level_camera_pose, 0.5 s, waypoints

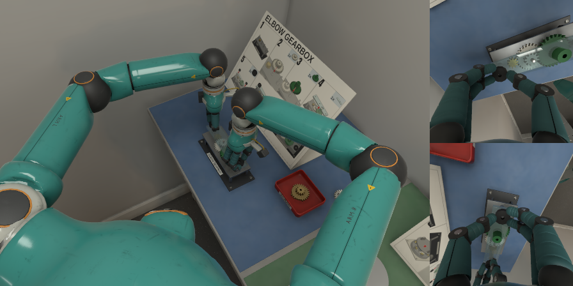R 63 792 510, -2 100 0, -73 -1 -68, 16, tips 0 -17 144, 12 16 146, -12 16 146. L -10 792 644, 0 100 0, 10 0 -99, 17, tips 0 17 144, 12 -17 146, -12 -18 146. Base. Camera 895, -1 81 58, 100 1 0
R516698377498600500427499432016t500500500i500500500m500500500 L497698411500600500510500401017t500500500i500500500m500500500 B500500500

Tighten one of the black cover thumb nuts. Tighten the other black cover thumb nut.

R516698377498600500404498474001t500525488i500480492m500480492 L497698411500600500462500407001t500474487i500522490m500520492
